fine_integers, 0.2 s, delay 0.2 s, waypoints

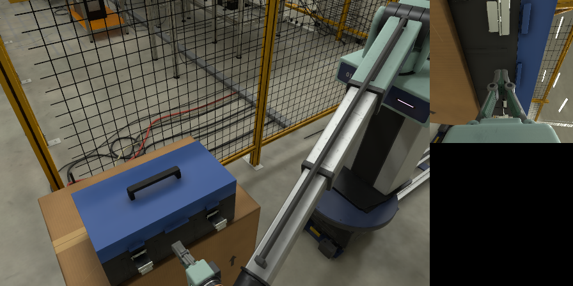R 913 67 643, 2 -99 -10, 0 -10 99, 0. Camera 1085 500 1394, -42 -63 -65, -83 55 0
91325,6697,64301,16728,183,177,0

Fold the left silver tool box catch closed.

94728,7458,61101,17960,301,276,0
